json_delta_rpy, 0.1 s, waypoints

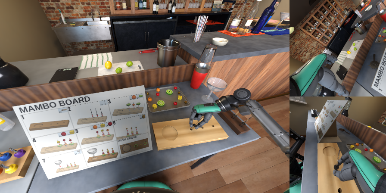R 363 -242 58, -35 23 -91, 44 90 7, 0, tips 15 37 125, 16 59 125, 7 45 63, -10 43 56, -22 42 51. L 320 422 454, 35 10 -93, -91 28 -31, 96, tips 15 12 123, 21 -106 124, 4 -106 125, -13 -107 122, -28 -104 102. Base. Head 0 42. Camera 103 0 512, 71 0 -70, 0 -100 0

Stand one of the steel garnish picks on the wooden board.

{"right": {"position": {"x": 0.7, "y": 0.0, "z": -0.9}, "rotation": {"roll": 0.0, "pitch": 0.1, "yaw": 0.0}, "thumb": {"thumb_x": 1.1, "thumb_y": 8.5, "thumb_z": -2.6}, "index": {"index_x": 0.3, "index_y": -8.9, "index_z": -2.9}, "middle": {"middle_x": 0.0, "middle_y": 0.1, "middle_z": 0.0}, "ring": {"ring_x": -0.2, "ring_y": 0.4, "ring_z": -0.3}, "little": {"little_x": 0.4, "little_y": 0.0, "little_z": 0.1}}, "left": {"position": {"x": 0.6, "y": -0.2, "z": -0.1}, "rotation": {"roll": 0.2, "pitch": 0.1, "yaw": 0.0}}, "base": {"forward": 0.2, "left": 0.5, "turn_left": 0.0}, "head": {"pan": -0.2, "tilt": -0.1}}
